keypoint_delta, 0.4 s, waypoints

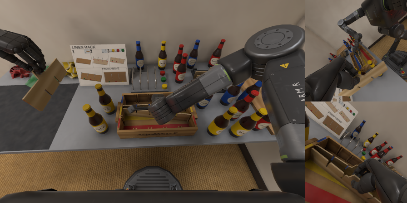R 17 506 332, 1 99 10, 1 -10 99, 9, tips 15 35 124, 21 59 125, 4 60 125, -12 58 122, -28 60 109. L -394 258 324, 11 99 -1, -99 11 3, 0, tips 13 -41 124, 16 -55 125, 4 -56 125, -12 -51 122, -28 -53 110. Base. Head 0 52. Camera 1407, 0 80 60, 100 0 0

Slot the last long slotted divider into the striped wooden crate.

R500498500499499511499501493t500506500i500496501m500492501r500492499l501493500 L500498500500500500500500500t503477490i504519491m500507496r500499500l500500500 B500500500 E499500
